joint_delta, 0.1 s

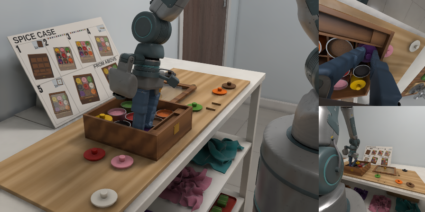R joints -33 21 123 27 34 -3, 383 301 877, -6 26 -96, -22 94 26, 18. Torso joints 107. Base. Camera -175 806 1270, 63 -66 -41, -72 -69 0

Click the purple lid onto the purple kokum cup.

R500486498490515513510 B500500500
